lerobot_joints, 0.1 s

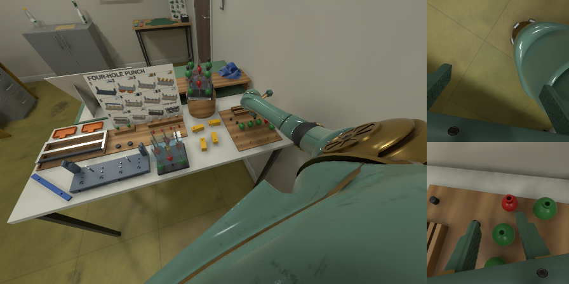R joints 27 47 -16 68 36 -97 -63, 446 -655 877, 3 -67 -74, -100 -4 0, 44. L joints -47 53 -14 126 39 -71 62, 97 335 749, 0 0 -100, 0 -100 0, 110. Torso joints 386. Base. Head -38 51. Camera 109 -47 1417, 49 -39 -78, -62 -79 0
{"right_j1.pos": 26.6, "right_j2.pos": 47.0, "right_j3.pos": -15.8, "right_j4.pos": 67.8, "right_j5.pos": 36.5, "right_j6.pos": -97.1, "right_j7.pos": -63.3, "right_grip.pos": 40, "left_j1.pos": -47.1, "left_j2.pos": 53.0, "left_j3.pos": -13.8, "left_j4.pos": 125.7, "left_j5.pos": 39.2, "left_j6.pos": -70.6, "left_j7.pos": 61.8, "left_grip.pos": 100, "t1.pos": 386.5, "forward.pos": 0.0, "left.pos": 0.0, "turn_left.pos": 0.0, "pan.pos": -38.2, "tilt.pos": 51.1}

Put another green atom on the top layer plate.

{"right_j1.pos": 27.3, "right_j2.pos": 45.9, "right_j3.pos": -17.6, "right_j4.pos": 64.1, "right_j5.pos": 34.2, "right_j6.pos": -92.9, "right_j7.pos": -63.8, "right_grip.pos": 40, "left_j1.pos": -47.0, "left_j2.pos": 53.0, "left_j3.pos": -13.8, "left_j4.pos": 125.7, "left_j5.pos": 39.2, "left_j6.pos": -70.7, "left_j7.pos": 61.8, "left_grip.pos": 100, "t1.pos": 386.4, "forward.pos": 0.0, "left.pos": 0.0, "turn_left.pos": 0.0, "pan.pos": -38.1, "tilt.pos": 51.1}
